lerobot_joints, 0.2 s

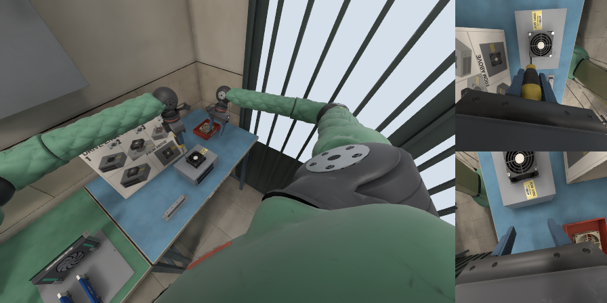R joints 38 64 -46 104 93 -82 -76, 679 -401 164, -11 41 -91, 96 28 1, 66. L joints 77 12 -86 101 77 -93 -1, 655 -184 254, 0 -1 -100, -100 -1 0, 29. Torso joints 874. Base. Head -38 50. Camera 124 -54 768, 50 -39 -77, -62 -79 0
{"right_j1.pos": 38.0, "right_j2.pos": 64.1, "right_j3.pos": -46.4, "right_j4.pos": 104.5, "right_j5.pos": 92.9, "right_j6.pos": -82.5, "right_j7.pos": -76.2, "right_grip.pos": 60, "left_j1.pos": 76.8, "left_j2.pos": 12.1, "left_j3.pos": -85.9, "left_j4.pos": 101.2, "left_j5.pos": 77.2, "left_j6.pos": -93.1, "left_j7.pos": -1.0, "left_grip.pos": 26, "t1.pos": 873.5, "forward.pos": 0.0, "left.pos": 0.0, "turn_left.pos": 0.0, "pan.pos": -38.1, "tilt.pos": 49.9}

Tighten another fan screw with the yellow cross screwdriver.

{"right_j1.pos": 38.0, "right_j2.pos": 64.1, "right_j3.pos": -46.3, "right_j4.pos": 104.4, "right_j5.pos": 92.9, "right_j6.pos": -82.5, "right_j7.pos": -76.2, "right_grip.pos": 60, "left_j1.pos": 77.0, "left_j2.pos": 12.2, "left_j3.pos": -86.7, "left_j4.pos": 101.2, "left_j5.pos": 77.3, "left_j6.pos": -92.4, "left_j7.pos": -10.9, "left_grip.pos": 0, "t1.pos": 873.0, "forward.pos": 0.0, "left.pos": 0.0, "turn_left.pos": 0.0, "pan.pos": -38.0, "tilt.pos": 49.9}
